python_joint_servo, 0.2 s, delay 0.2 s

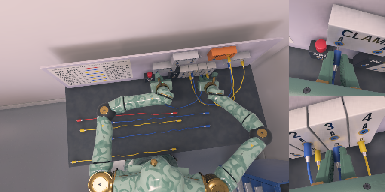R joints 108 48 -120 92 60 -37 -108, 680 -274 114, 69 13 -71, 18 -98 -1, 13. L joints 98 8 -86 87 77 -111 -57, 634 3 216, 70 12 -71, 17 -99 0, 13. Torso joints 252. Base. Camera 269 65 1305, 23 1 -97, 4 -100 0
right.servo_j([1.885, 0.830, -2.090, 1.597, 1.051, -0.650, -1.885])
right.gripper.move(0.013)
left.servo_j([1.702, 0.134, -1.504, 1.514, 1.342, -1.939, -0.994])
left.gripper.move(0.013)
torso.move(0.252)
base.move(0.000, 0.000, 0.000)

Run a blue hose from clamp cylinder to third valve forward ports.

right.servo_j([1.884, 0.830, -2.090, 1.598, 1.051, -0.654, -1.881])
right.gripper.move(0.000)
left.servo_j([1.702, 0.136, -1.505, 1.514, 1.344, -1.942, -0.995])
left.gripper.move(0.000)
